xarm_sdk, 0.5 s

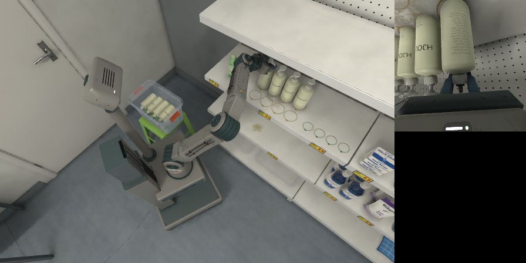R 732 156 1051, 87 1 -49, -1 100 1, 28. Base. Camera 83 -446 1890, 13 45 -88, 90 -43 -9
arm.set_servo_cartesian([732.4, 155.9, 1050.7, 179.1, 60.4, 179.7])
arm.set_gripper_position(216)
base.move(0.0, 0.0, 0.0)

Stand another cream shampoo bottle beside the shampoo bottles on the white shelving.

arm.set_servo_cartesian([731.6, 156.1, 1049.2, 179.0, 60.4, 179.6])
arm.set_gripper_position(7)
base.move(-0.1, 0.0, 0.0)
